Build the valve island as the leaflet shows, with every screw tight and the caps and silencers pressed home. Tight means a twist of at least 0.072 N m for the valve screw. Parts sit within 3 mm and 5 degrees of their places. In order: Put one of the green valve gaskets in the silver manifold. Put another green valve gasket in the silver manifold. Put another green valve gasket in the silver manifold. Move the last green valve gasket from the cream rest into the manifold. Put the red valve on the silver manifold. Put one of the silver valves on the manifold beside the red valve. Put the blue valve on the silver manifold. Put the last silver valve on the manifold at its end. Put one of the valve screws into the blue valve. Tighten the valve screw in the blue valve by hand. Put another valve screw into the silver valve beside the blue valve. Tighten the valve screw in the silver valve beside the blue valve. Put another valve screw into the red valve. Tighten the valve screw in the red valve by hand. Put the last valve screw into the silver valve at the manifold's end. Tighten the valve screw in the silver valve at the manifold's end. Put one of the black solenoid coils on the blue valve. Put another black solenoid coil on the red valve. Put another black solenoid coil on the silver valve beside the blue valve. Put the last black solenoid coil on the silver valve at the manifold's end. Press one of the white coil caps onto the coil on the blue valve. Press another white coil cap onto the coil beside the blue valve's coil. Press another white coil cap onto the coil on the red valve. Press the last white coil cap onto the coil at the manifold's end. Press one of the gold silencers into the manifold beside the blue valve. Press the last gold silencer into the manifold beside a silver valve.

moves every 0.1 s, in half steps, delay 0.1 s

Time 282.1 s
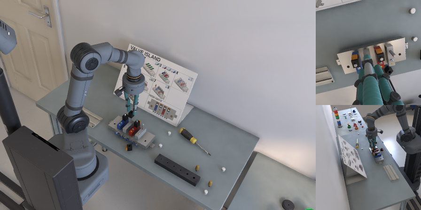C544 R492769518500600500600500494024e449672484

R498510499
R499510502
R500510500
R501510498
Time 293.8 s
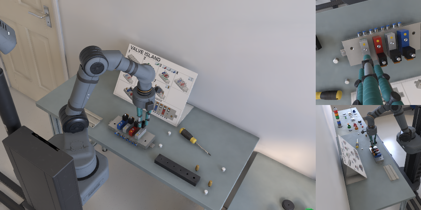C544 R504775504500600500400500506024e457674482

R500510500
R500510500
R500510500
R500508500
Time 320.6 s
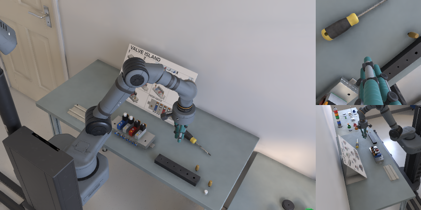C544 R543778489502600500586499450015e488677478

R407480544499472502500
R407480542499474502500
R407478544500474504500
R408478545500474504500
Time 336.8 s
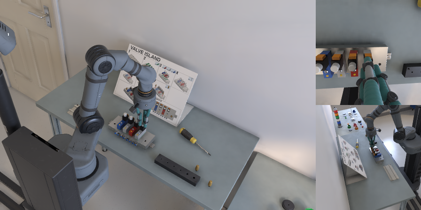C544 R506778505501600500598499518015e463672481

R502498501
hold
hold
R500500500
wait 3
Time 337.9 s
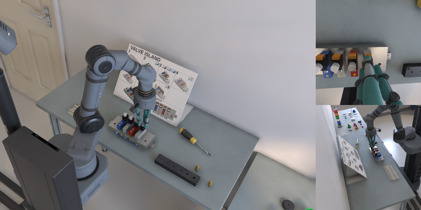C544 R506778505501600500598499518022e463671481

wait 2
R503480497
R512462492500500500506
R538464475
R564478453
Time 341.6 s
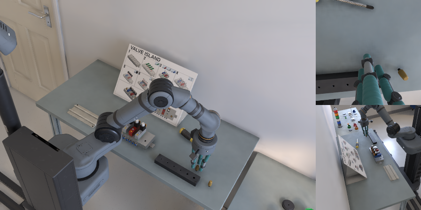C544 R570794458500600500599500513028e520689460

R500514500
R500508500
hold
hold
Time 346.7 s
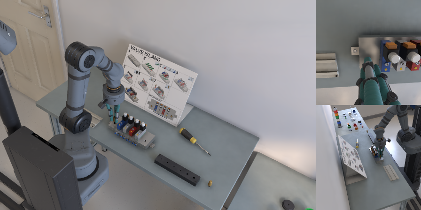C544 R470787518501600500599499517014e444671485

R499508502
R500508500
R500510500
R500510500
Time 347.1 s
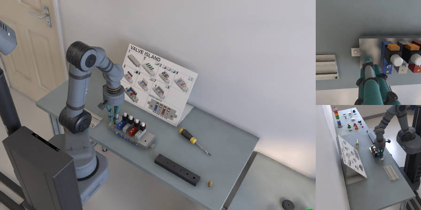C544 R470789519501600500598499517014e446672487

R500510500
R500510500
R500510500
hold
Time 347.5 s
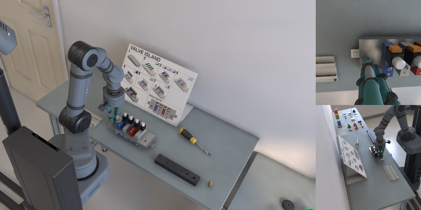C544 R470791519500600500599500517014e446672488

R500502500
hold
hold
R500504500
R500510500
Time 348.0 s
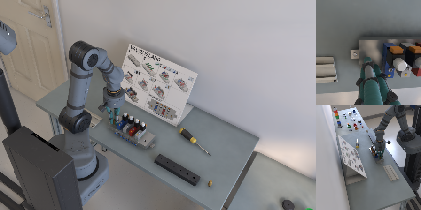C544 R470792519501600500598499517014e447673488

R500512500e498508510
R500514500
R499514502
R499516502
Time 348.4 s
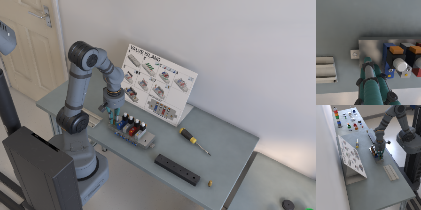C544 R470792519501600501599499517014e446673489

hold
hold
hold
R500508500
R500504500
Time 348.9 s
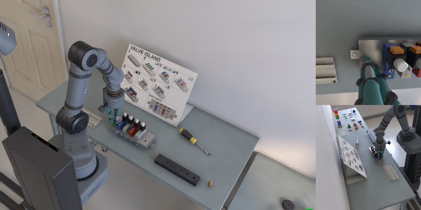C544 R470793519501600500599499517014e446673489

R499500502
R499498502
R499496502500498500500
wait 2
R500500500500500500500
hold
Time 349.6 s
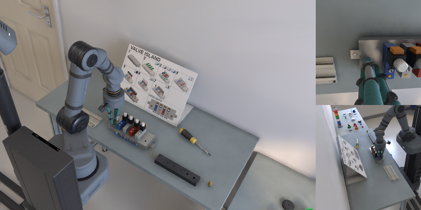C544 R470793519501600500598499517014e446673489

hold
hold
R500500500500500500510
R500500500500500500508
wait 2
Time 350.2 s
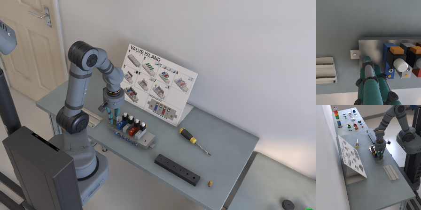C544 R470793519501600500598499517020e446673489

hold
hold
R500480500
R500454500
R500426500
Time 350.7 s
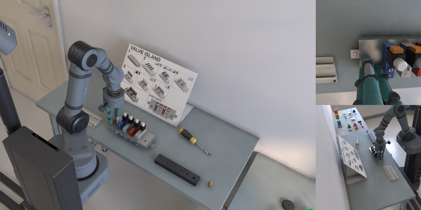C544 R470791519501600500598499517022e445673488

R505412498500500500506
R532422480
R560446459
R581476444
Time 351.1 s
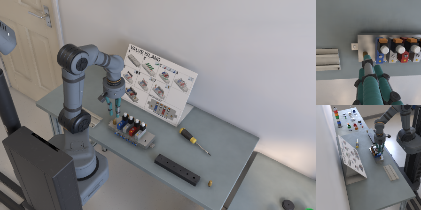C544 R472774517501600501598498518026e439670477

R590496437
R591506435499502502500
R591508435
R591508435498502499500
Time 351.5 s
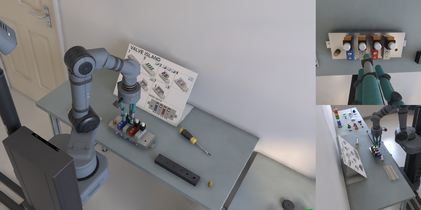C544 R491771504500600501599500517028e447670475

R591508435
R591508435
R593508436498502499500
R593508436
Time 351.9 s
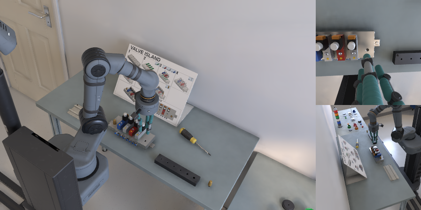C544 R510773490500600501599500516028e462670474

R591508435501502498500
R589506435501502498500e573514484
R591506435
R589508439
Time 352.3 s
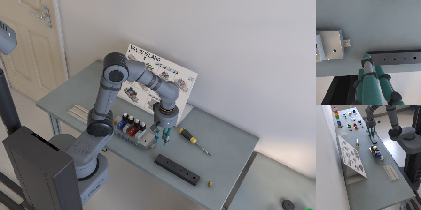C544 R531775475499600501599500515028e480672471

R592508438499502497500
R591508435
R591508435
R591508435
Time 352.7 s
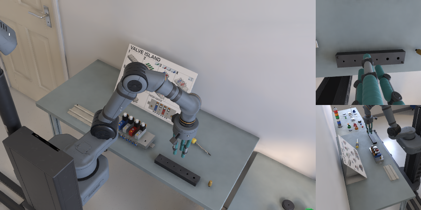C544 R553776460499600500599501514028e502678462

R590508437501502498500
R590510437
R589514439
R577524449500502496500
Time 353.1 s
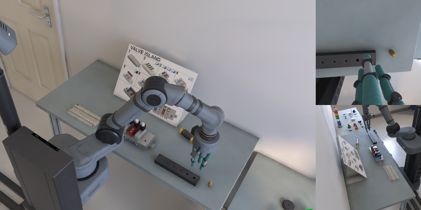C544 R570778447499600500599501513028e516684454

R559534461
R532534479
R514528493
R504516500
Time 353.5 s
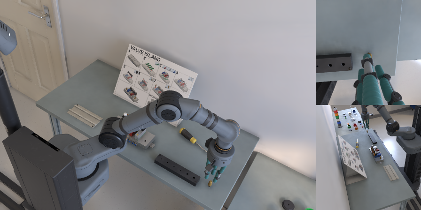C544 R583785438500600500599500513028e528693447

hold
R499500502500500500500
hold
hold
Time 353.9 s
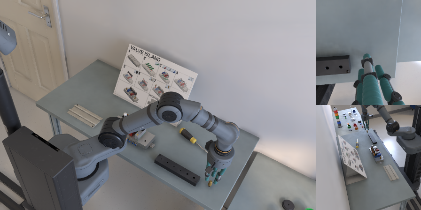C544 R583787438500600500599500512028e528693447

R500510500
R500518500
R500524500
R500526500498500499500
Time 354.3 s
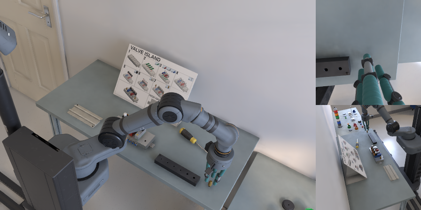C544 R583789438500600500599500512028e529693447

R500526500
R500526500
R500520500
R500514500
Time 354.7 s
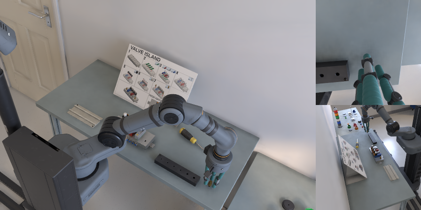C544 R583795438500600500599500512028e530696447

R500508500
hold
hold
R500500500500500500472
hold
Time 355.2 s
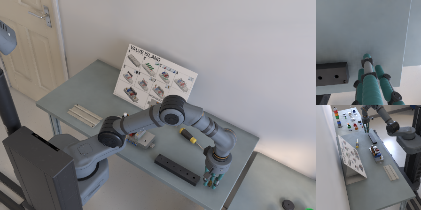C544 R583796438501600500599500512028e531696447

hold
hold
hold
hold
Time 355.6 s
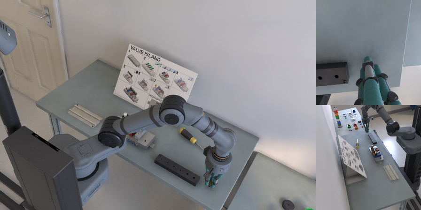C544 R583796438500600500599500512015e531697447

hold
hold
hold
hold
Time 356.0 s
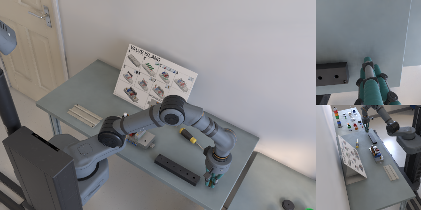C544 R583796438500600500599500512014e531697447

R499482502
R494466504
R473456519
R450458538
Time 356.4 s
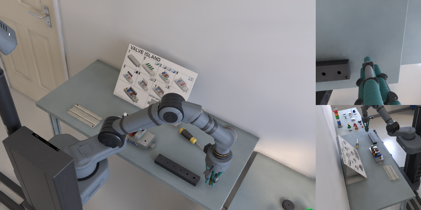C544 R582792439501600500599499512014e529695447

R431468552500498500500
R422480559
R418488559
R418490559498498504500
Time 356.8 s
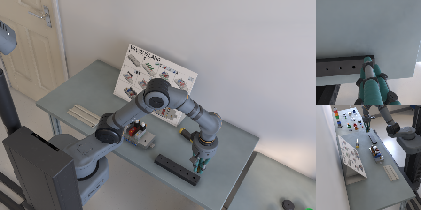C544 R567785450502600500599498513014e516685455

R417492561e434478545
R417492561501498503500e431480541
R417490561501498503500
R419490560499498502500
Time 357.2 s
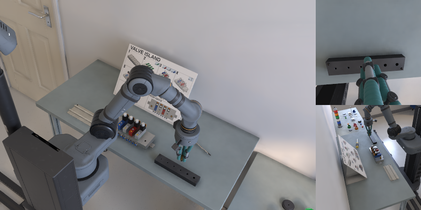C544 R549784464501600500599499515014e501679464

R419492560499498502500
R419492560
R418490559501498503500
R418492559
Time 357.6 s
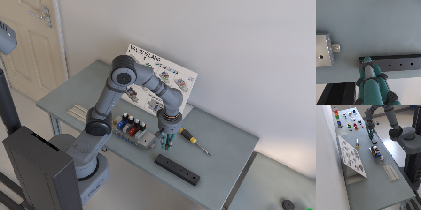C544 R529781478501600500599499516014e481673473

R419494560499498502500
R423500557499496502500
R435512549
R451522536
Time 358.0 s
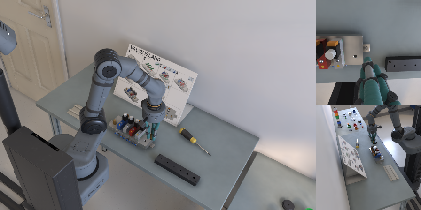C544 R514781489501600500598499518014e470672476

R475526520
R491524507
R497514501
hold
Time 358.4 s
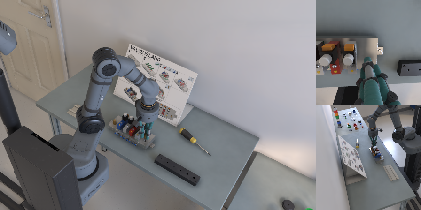C544 R509787493500600500598500518014e469673479

R500500500
hold
hold
R501504498
R502506496
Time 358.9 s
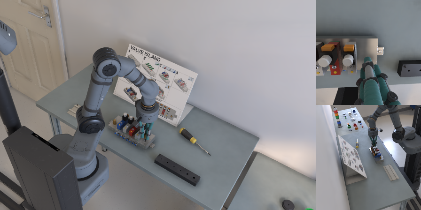C544 R509787493500600500598500518014e469673479

R502508496
R501510498
R500510500
R500510500
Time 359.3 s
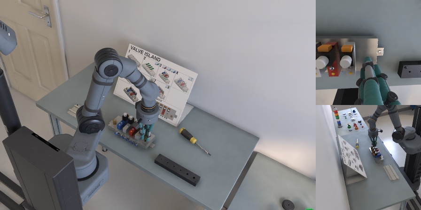C544 R509789493500600500598500518014e470673479

R500510500
R500510500
R500510500
R500510500
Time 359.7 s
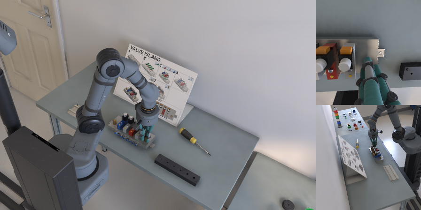C544 R509791493500600500598500518014e472674480

hold
hold
hold
R500506500
R500510500
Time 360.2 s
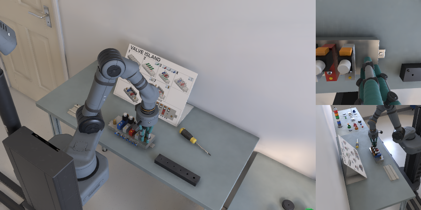C544 R509792493500600500598500518014e473674480

R500512500
R500514500
R502516501
hold
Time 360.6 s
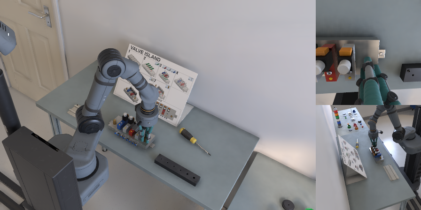C544 R509792493501600500598499518014e473674480

hold
R502514501
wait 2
R502508501
R502504501
R502500501
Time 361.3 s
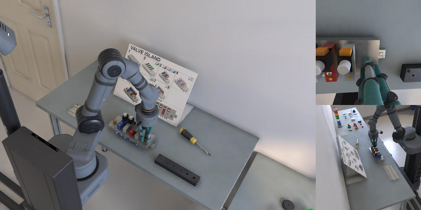C544 R509793493500600500598500518014e473674480

R502498501
hold
hold
R500500500
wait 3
R500500500500500500510
R500500500500500500507
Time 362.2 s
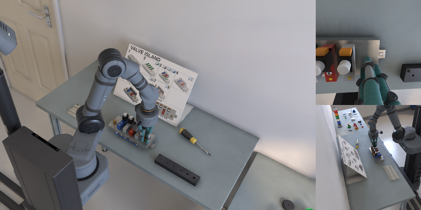C544 R509793493500600500598500518014e473674480

hold
hold
hold
hold
R500480500
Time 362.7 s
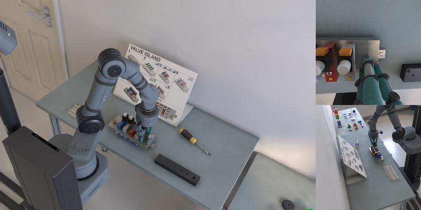C544 R509793493500600500598500518022e473674480

R502458501
R502432501
R498414506500500500540
R486410524500500500540
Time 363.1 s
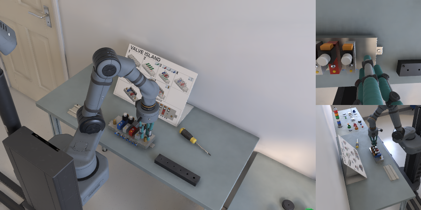C544 R510784493501600500598499518022e467672478

R472416547499502502540
R461428564499502502540
R455440573499500502540
R457458569499500502540
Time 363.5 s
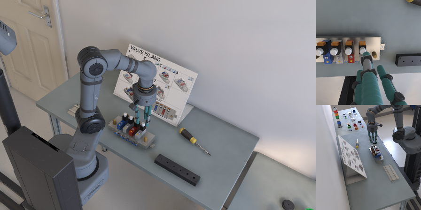C544 R504766502501600500598499517042e455670476

R463476560500500500540
R475498541500500500540
R487514521502500501540
R495514507502500501540
